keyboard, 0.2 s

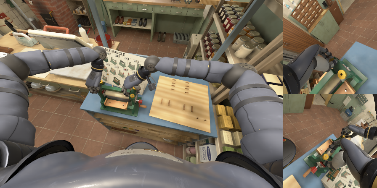R -54 501 311, 0 100 0, -99 0 -14, 36, tips 15 21 125, 24 72 125, 7 72 125, -10 41 66, -22 39 59. L -278 525 359, 1 100 0, 51 0 86, 5, tips 33 -40 121, 23 -63 125, 4 -57 123, -9 -40 59, -21 -40 54. Base. Camera 745, 0 85 52, 100 0 0

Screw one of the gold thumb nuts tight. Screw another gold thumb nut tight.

R> x1 L> d1 e3 x5 ring 0 -1 -1
